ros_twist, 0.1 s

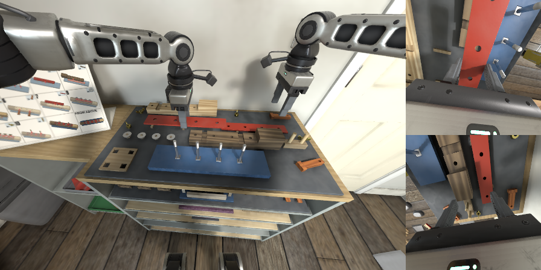R 519 -262 163, 0 0 -100, 100 -7 0, 70. L 487 60 130, 0 1 -100, -100 8 0, 48. Base. Head 0 45. Camera 122 0 420, 71 0 -71, 0 -100 0

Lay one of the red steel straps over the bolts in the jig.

right_twist: {linear: {x: 0.000, y: 0.000, z: 0.000}, angular: {x: 0.00, y: 0.00, z: 0.00}}
right_gripper: {position: 0.070}
left_twist: {linear: {x: -0.196, y: -0.160, z: 0.065}, angular: {x: 0.00, y: 0.00, z: 0.00}}
left_gripper: {position: 0.038}
cmd_vel: {linear: {x: 0.000, y: 0.000}, angular: {z: 0.00}}
head: {pan: 0.00, tilt: 0.00}
